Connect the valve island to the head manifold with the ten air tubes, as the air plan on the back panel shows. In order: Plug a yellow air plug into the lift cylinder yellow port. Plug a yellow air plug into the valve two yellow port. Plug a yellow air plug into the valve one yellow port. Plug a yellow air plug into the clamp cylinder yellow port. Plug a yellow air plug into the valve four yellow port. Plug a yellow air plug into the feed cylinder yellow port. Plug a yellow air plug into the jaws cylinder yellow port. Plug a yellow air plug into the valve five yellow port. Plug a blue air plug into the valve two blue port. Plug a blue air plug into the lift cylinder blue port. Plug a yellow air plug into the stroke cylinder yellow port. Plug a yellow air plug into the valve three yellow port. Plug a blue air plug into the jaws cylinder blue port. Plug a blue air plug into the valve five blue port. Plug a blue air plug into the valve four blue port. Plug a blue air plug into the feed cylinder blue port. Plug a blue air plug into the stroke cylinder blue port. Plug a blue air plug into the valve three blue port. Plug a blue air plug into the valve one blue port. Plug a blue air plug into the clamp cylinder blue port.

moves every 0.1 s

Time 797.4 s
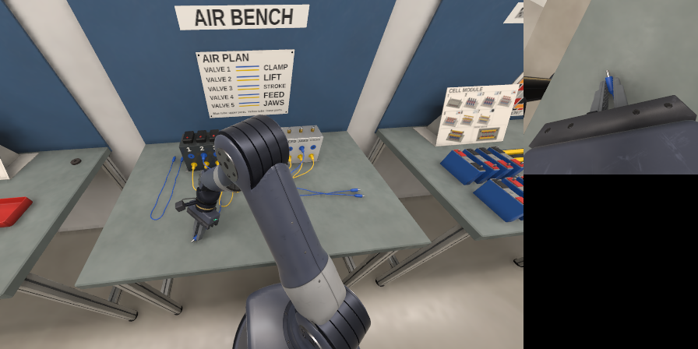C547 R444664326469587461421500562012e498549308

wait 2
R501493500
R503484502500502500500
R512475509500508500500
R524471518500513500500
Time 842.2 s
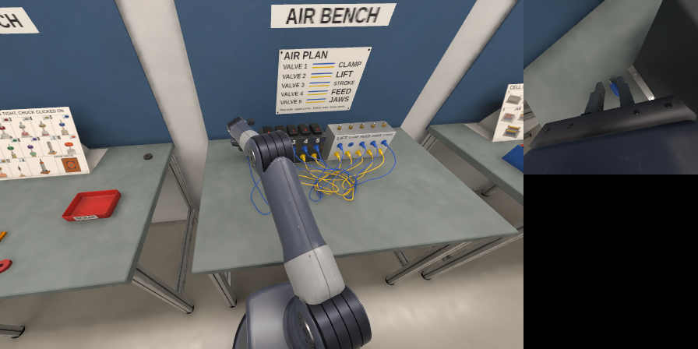C547 R484653440511586550598500479025e508575338

R501489499
R501494499
hold
hold
hold
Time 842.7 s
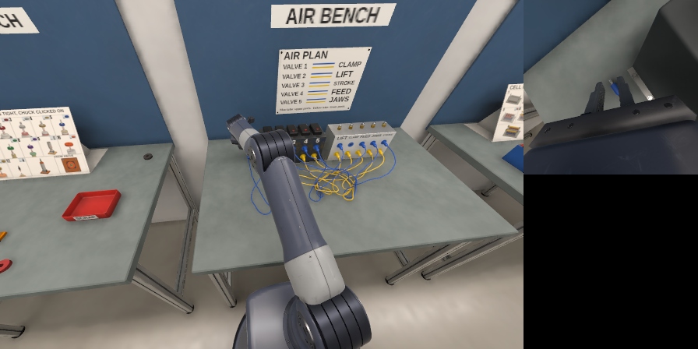C547 R484651440511586549598500479025e508574337

R500502497500495501503
R499507494500489501500
R499512492500481500500
R499516493500476500500
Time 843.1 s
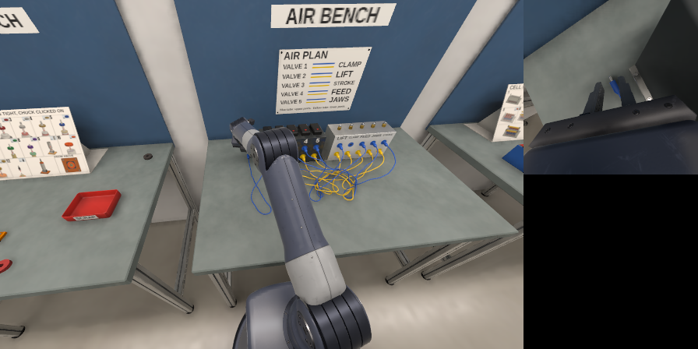C547 R484654438502586550600500495028e510571336

R500517495500482500500
R500516498500490501500
R499512499
R501508499
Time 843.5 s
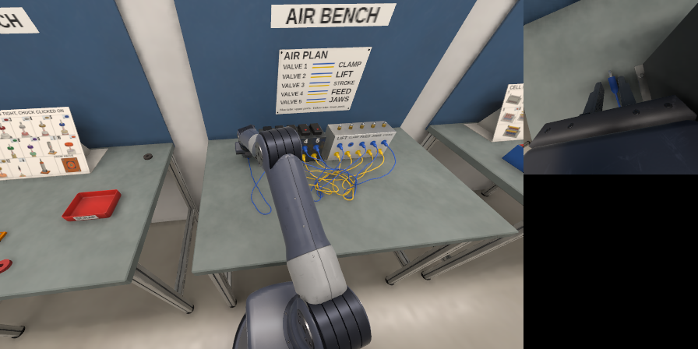C547 R483661437493586550599501513028e512572337

R501504499
R501501499500500500471
hold
R501499499
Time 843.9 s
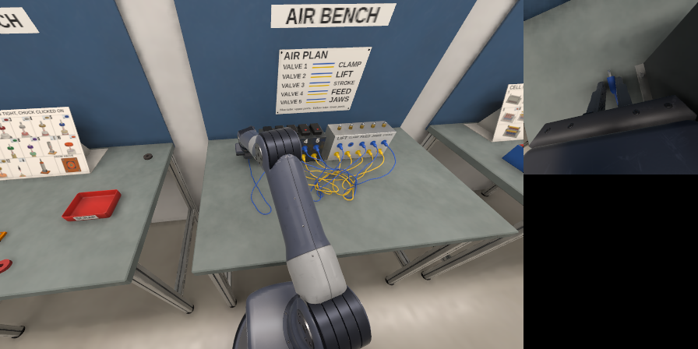C547 R483663437493586550599501513016e512573338

hold
hold
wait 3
R498494494
R496488488
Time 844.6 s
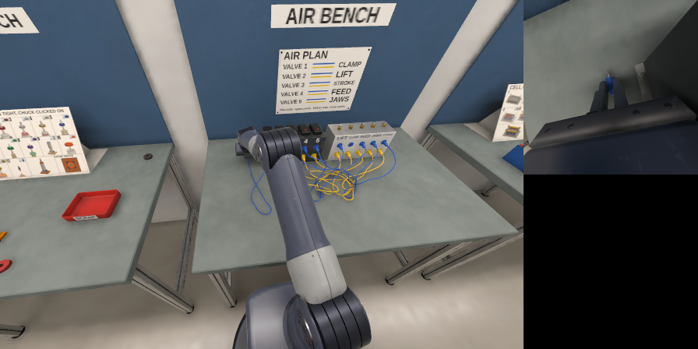C547 R483663437493587550599501513012e512572337

R494478476
R495473464
R498472454
R501475446
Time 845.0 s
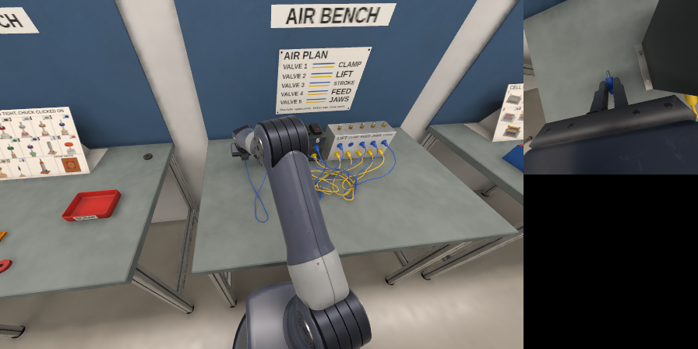C547 R481653424493586550599501513012e512557326

R504478444
R506480442
R509482442
R513483442
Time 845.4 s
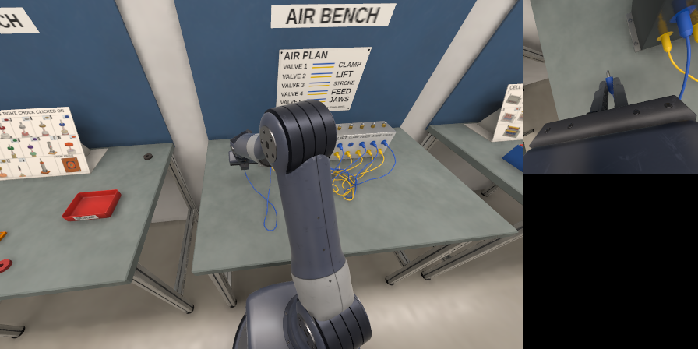C547 R483644397492586550599501514012e516542308

R523484448
R535485456499501499500
R548488469
R555493484
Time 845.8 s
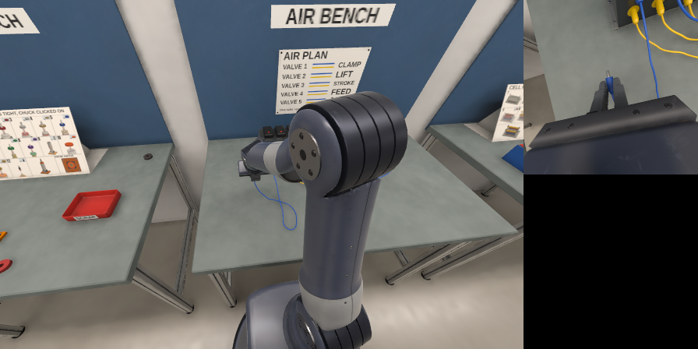C547 R497638378493586550599500513012e526532291

R561496496
R561497504
R562498507
R561499508
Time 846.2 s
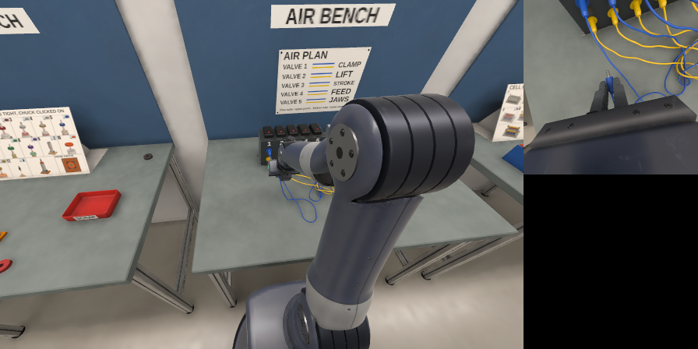C547 R523637378493587549599500513012e534531287

R561499508
R561498507
R561498507
R561499507
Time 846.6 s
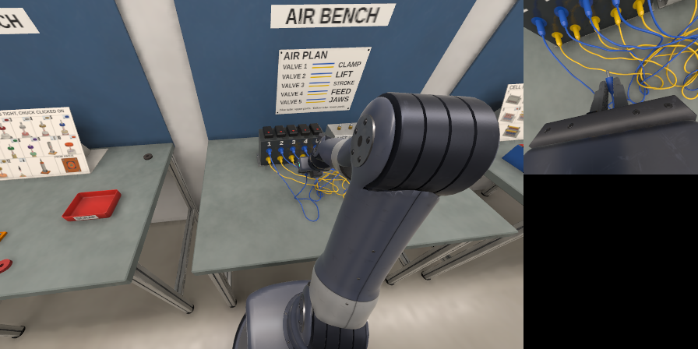C547 R549636382494587549599500513012e541531290

R562499507
R561499507
R560499507
R560499507
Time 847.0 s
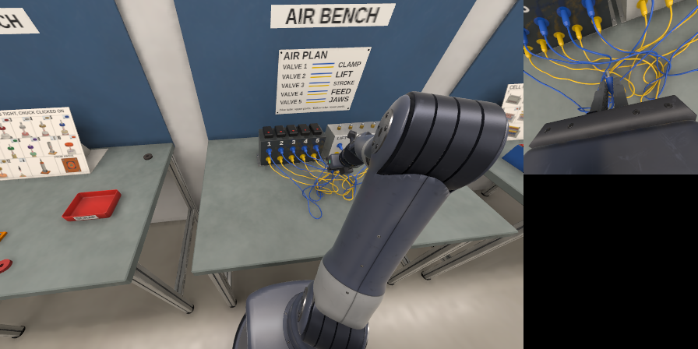C547 R575636385494587549599500513012e551535295

R560498507
R559498508500501499500
R557498515
R551499524
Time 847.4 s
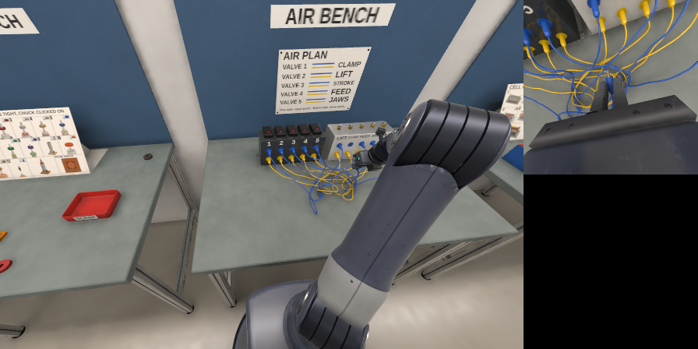C547 R598635388494587549599500512012e563541302

R537500538
R519500549
R504502551
R497505548
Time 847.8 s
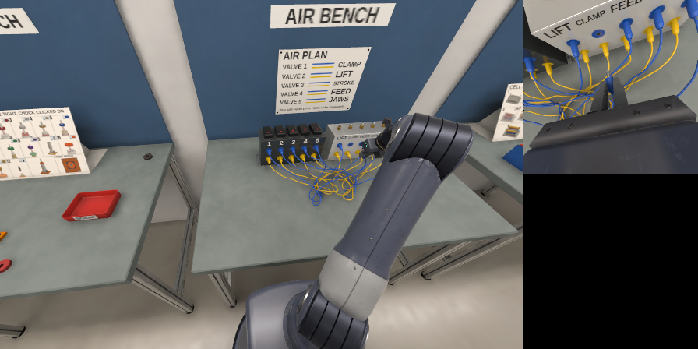C547 R611635409495587548599500512012e571553316

R495507538
R495507528
R496506518
R497505512
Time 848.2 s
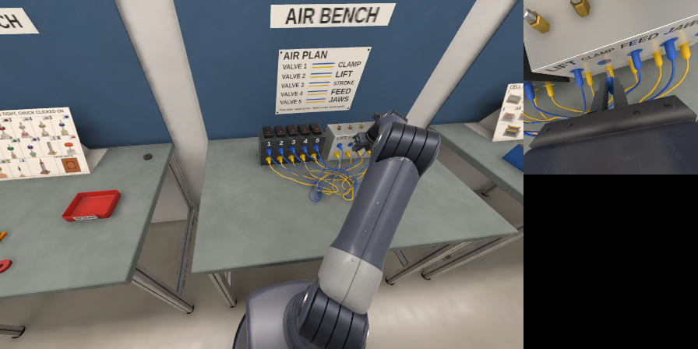C547 R610639422495587549599499512012e573562325

R499502506
R499500502
R499499500
hold
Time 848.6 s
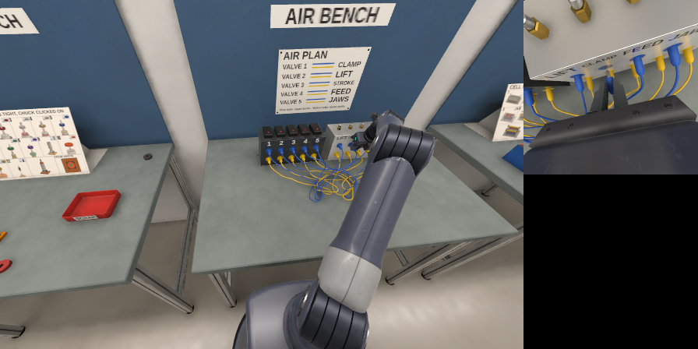C547 R609640424495587549599499511012e573564326

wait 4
R499499499
hold
hold
hold
R499499501
R499498503
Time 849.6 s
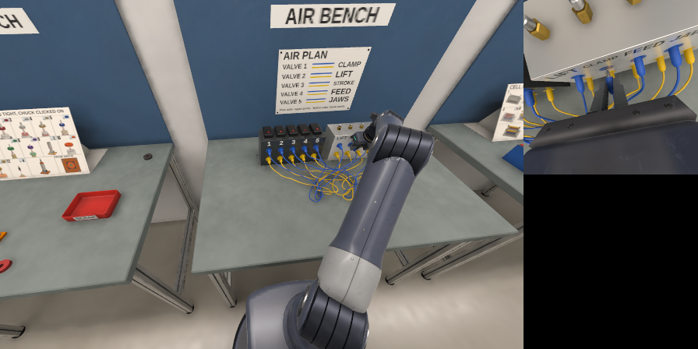C547 R609640425495587549599499511012e573564326

R499498504
R499499505
R499500506
R499499508
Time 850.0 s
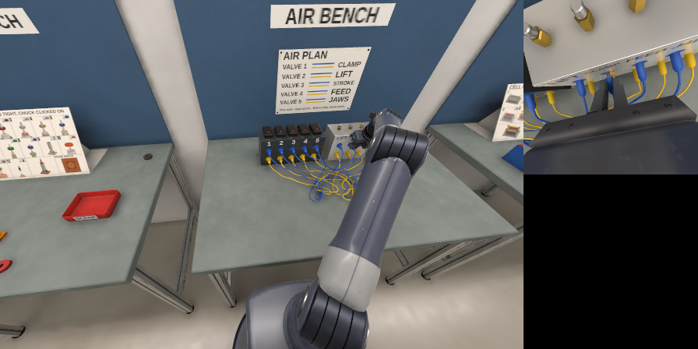C547 R609640427495587549599499512012e573566328

R499499509
R499499509
R499499510
R499499509
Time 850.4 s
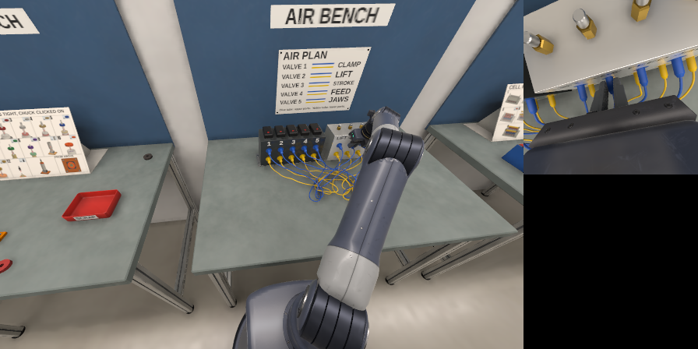C547 R608640430495588548599500512012e573568330

hold
hold
R500499502
R500499499
hold
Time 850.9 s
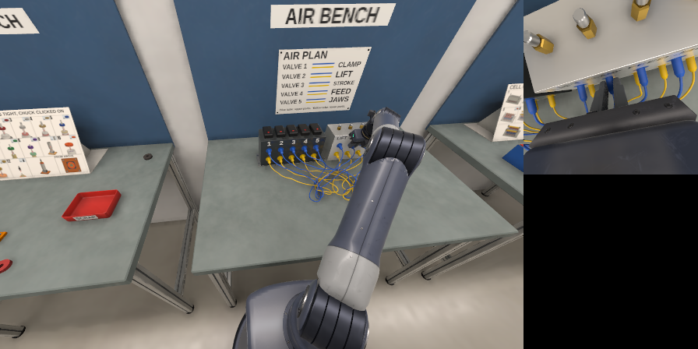C547 R608640429495587549599499511012e573567329

hold
R500499499500500500513
hold
hold
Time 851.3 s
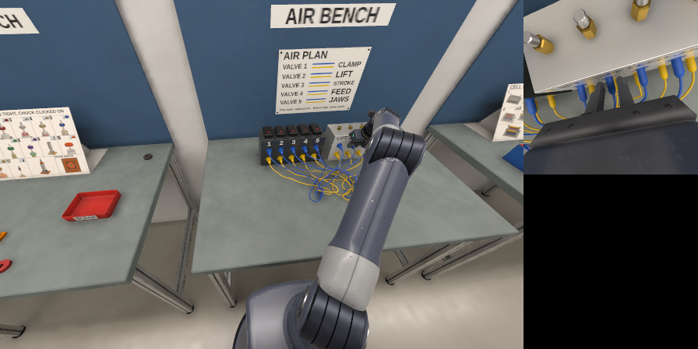C547 R609640429495587549599499511025e573567329

hold
R500498498500500500525
R500492494
R501483486
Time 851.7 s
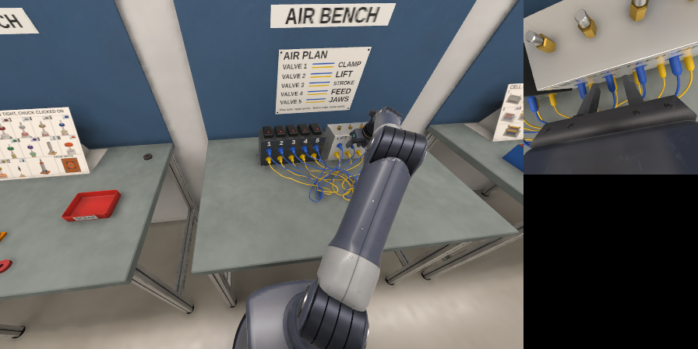C547 R609639428495587549599499511043e573566328

R503471472
R504462460
R505460453
R505466453
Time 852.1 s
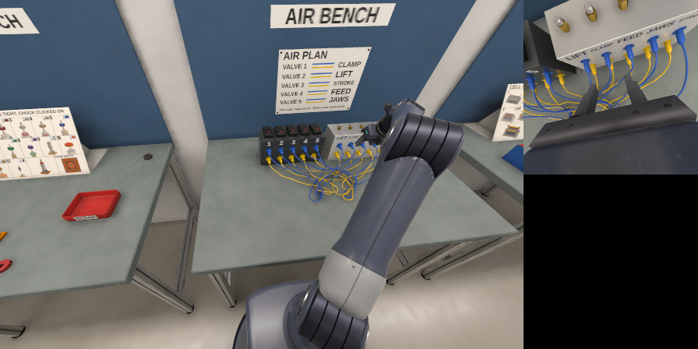C547 R611623410495587549599499511050e570552316

R505472459
R503479468
R502486478
R501490485
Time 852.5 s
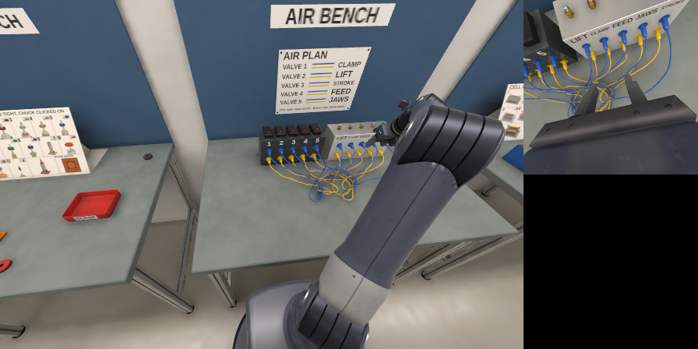C547 R612615398495587549599499511050e567543305

R501495491
R500497495
hold
hold
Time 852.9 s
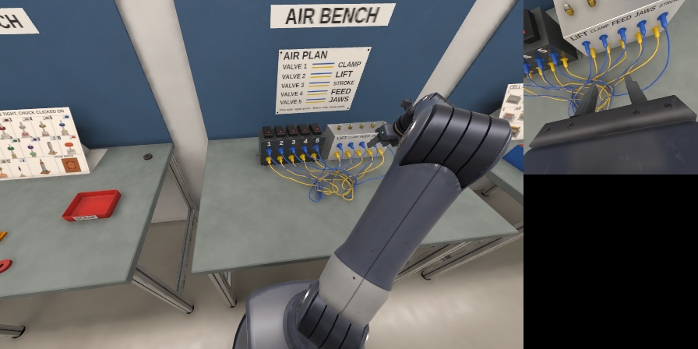C547 R612614396495587549599499511050e566542303

hold
hold
hold
hold
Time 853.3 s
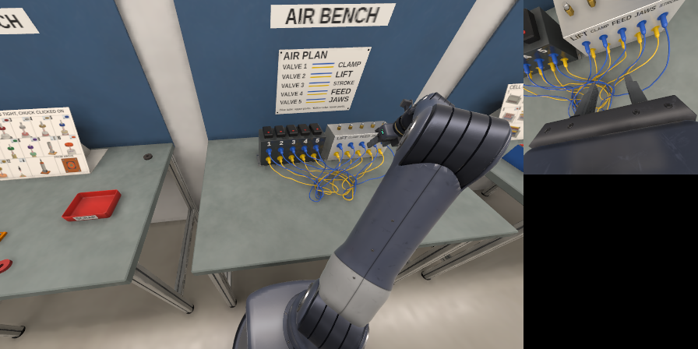C547 R612614396495587549599499511050e566542303

hold
hold
hold
hold
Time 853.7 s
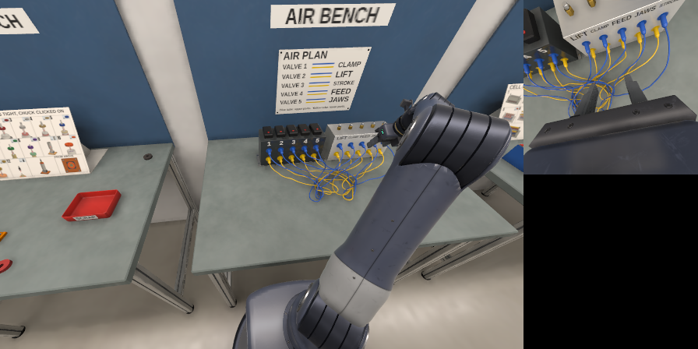C547 R612614396495587549599499511050e566542303

done
